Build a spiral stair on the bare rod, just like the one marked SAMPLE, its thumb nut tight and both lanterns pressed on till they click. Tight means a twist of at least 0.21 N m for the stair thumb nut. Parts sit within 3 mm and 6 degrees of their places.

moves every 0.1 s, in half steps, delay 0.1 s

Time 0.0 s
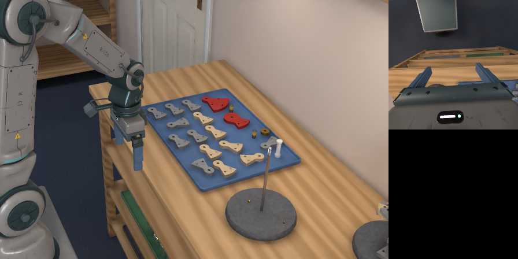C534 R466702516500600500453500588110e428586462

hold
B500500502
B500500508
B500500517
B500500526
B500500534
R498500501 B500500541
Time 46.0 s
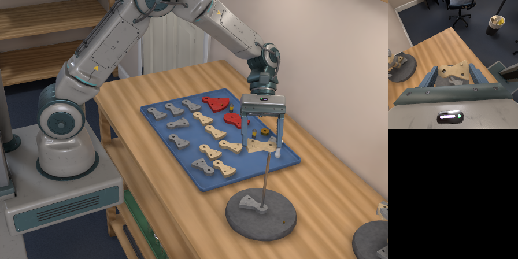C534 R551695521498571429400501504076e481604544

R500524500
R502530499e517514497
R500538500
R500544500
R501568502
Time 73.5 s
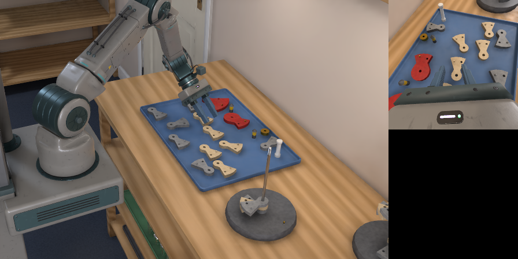C534 R525743625555571455437500423040e475633598

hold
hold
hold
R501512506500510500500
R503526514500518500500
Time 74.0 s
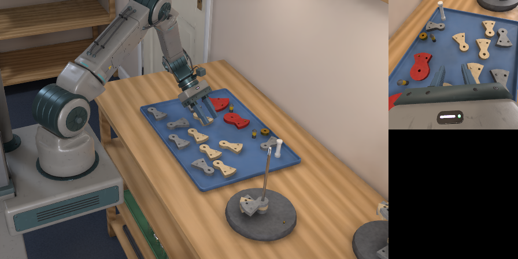C534 R525743625555571455437500423040e475633598

R503536517500518500500
R500534512500512500500
R499526505500506500500
R501516502
R501508502
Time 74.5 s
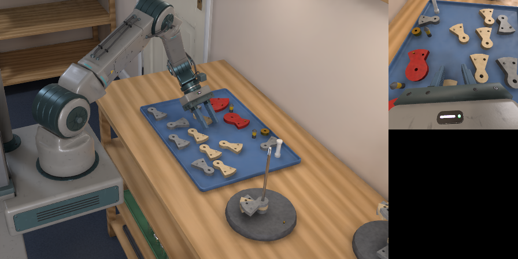C534 R525751628549571449428500431040e477643603

R500502500
R500500500
R500500500500500500481
hold
hold
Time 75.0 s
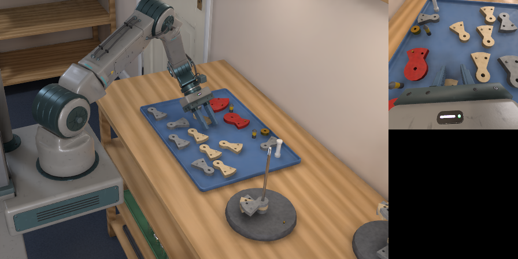C534 R525752628549571449428500431021e477644603

hold
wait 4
R502482499
R501464497
R503446485500504500500
R505434469500510500500
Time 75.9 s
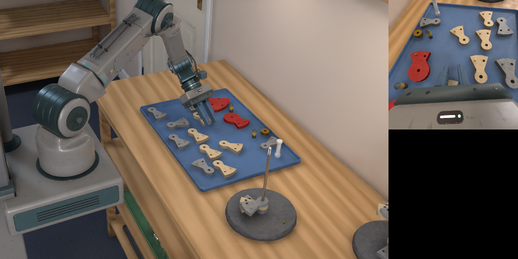C534 R525747628549571449427500431021e477641602

R513430446500516500500
R519432429500520500500
R522436423500522500500e514448444
R522436425500524500500
R522436425500524500500
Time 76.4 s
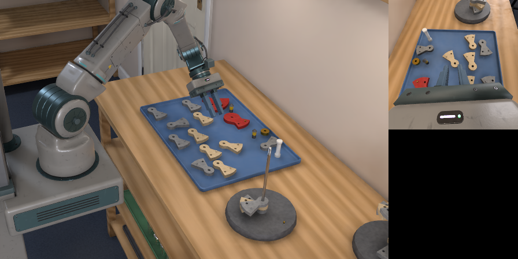C534 R529729611540571442417501444021e478627591

R521434428500524500500
R521434424498524501500
R520436422498524501500
R520440419500524500500
R520444415500526500500
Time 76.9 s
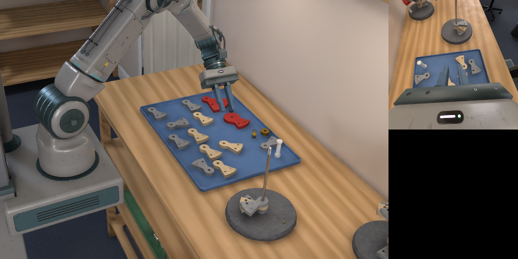C534 R535712591526571434407500463021e478615577

R523450411498526501500
R523454411498526501500
R521460412500528500500
R520466410500528500500
R521472407500528500500
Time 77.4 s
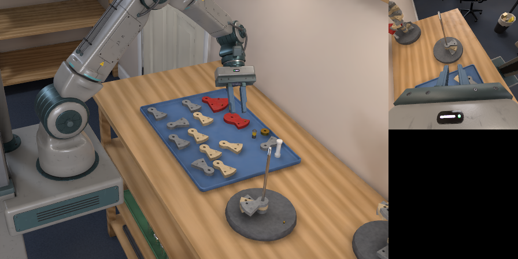C534 R541699567509571430401500488021e478608564

R522480406500530500500
R523490404500530500500
R525500403497530499500
R524504401497530499500
R527504402500530500500
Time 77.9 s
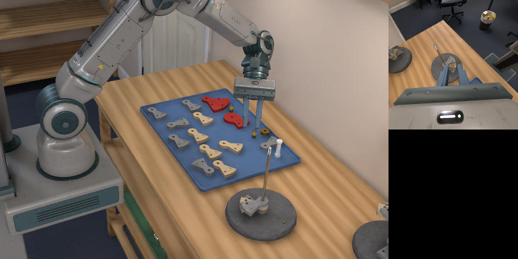C534 R547696541489571430401500515021e483608555

R525502403500530500500
R523504408500528500500
R519516432500522500500e533524465
R514532453500514500500
R511546466
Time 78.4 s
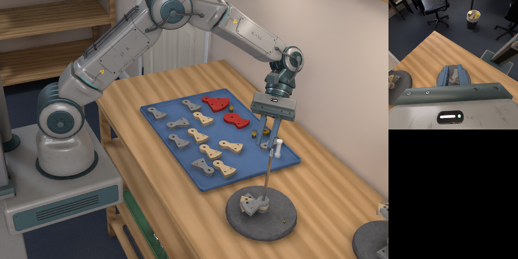C534 R552696521474571434408501538020e491613546

R506538478501502502500
R501518497
R502520496
hold
R505518493
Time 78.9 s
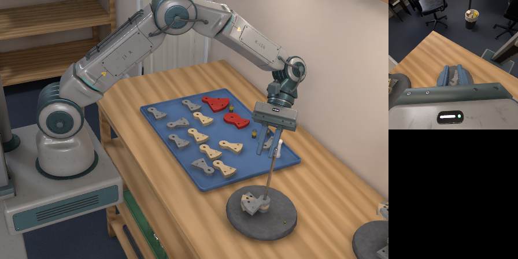C534 R552700518472570435408502540020e494615545

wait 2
R503518494
R501518495
R501518495
R500518496
R500516496
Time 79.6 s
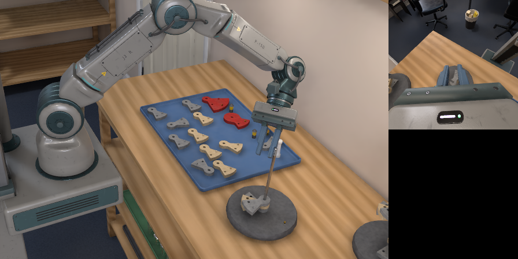C534 R552701519473570434408502540020e494615545

R500516496
R498516497
R498516497
R498514497
R498514497
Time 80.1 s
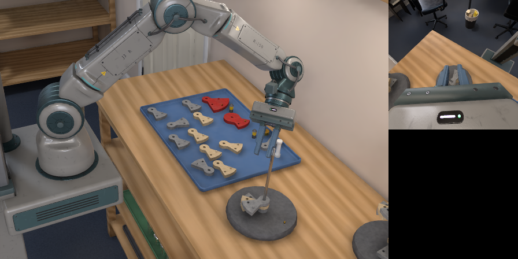C534 R551701520473571435408502540020e493615545

R498512497
R498510497
R499510498
R497508499
R497506499
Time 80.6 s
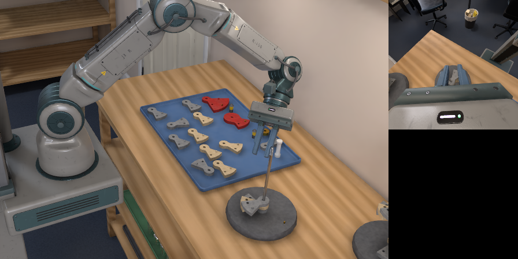C534 R550701520472571435408501540020e492614545

R497506499
R497504499
R495504499
R495502499
R496502500
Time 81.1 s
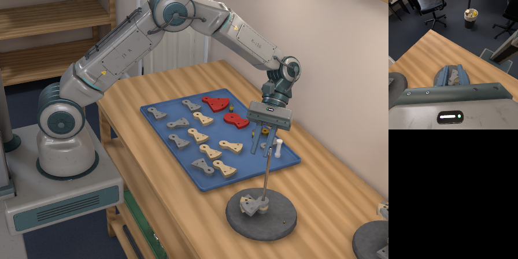C534 R549702521472571435408501540021e492614545

R496498500
R494494501
R494492501
R498492504
R500492507
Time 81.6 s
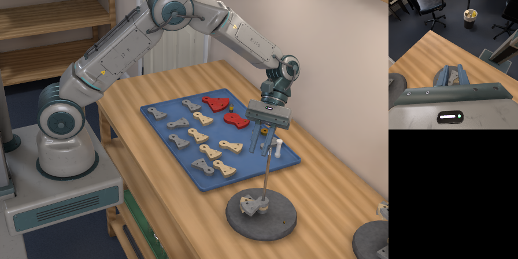C534 R548701521472571435408500540021e491613545

R500490507500500500505
R499484505
R498478504500500500512
R497470502
R498466501500500500504
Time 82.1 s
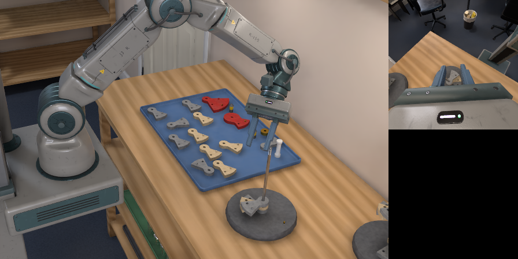C534 R548696522472571435408500540035e490612546

R497472499
R500482500
R500490500
hold
hold
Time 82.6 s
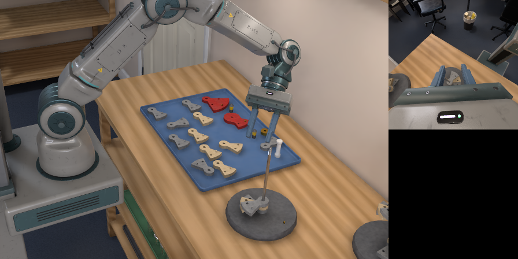C534 R548691523472571435408500540039e487609545

R500500500
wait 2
R492502523500492500500
R483504547500482500500
R473504569500472500500
R468504581500468500500
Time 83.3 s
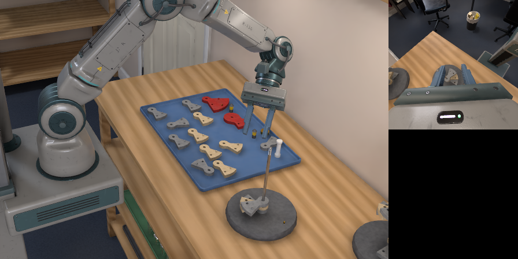C534 R545691529477571433405500532039e485608547

R464506590500466500500
R464508594500466500500
R462510595500466500500
R463514593500466500500
R462522591500466500500
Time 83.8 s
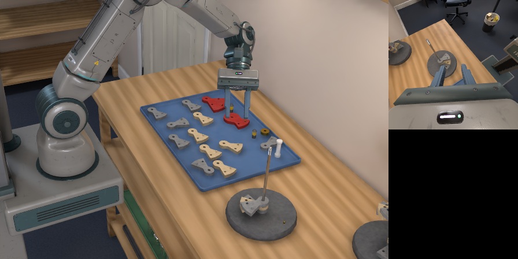C534 R536694554500571429400500500039e475602556

R464532590500466500500
R465540587500468500500
R465544584500468500500
R466546582501470502500
R466550582503470501500
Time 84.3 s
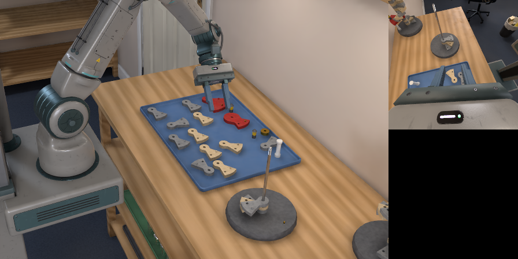C534 R526703577522570432405500470039e471603566

R467558579502472499500e506526543
R466564577500472500500
R469566578500472500500
R469564578500472500500
R469562578500472500500
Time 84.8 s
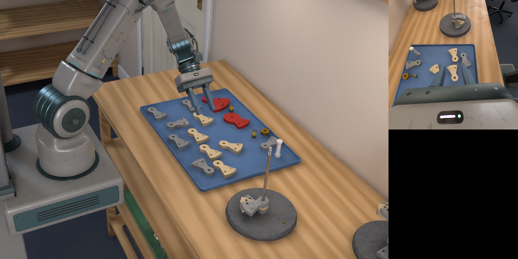C534 R518719599538570440416500446039e472611579

R472564576503472501500
R473562573503474501500
R475558565500476500500
R484554544500484500500
R495548519
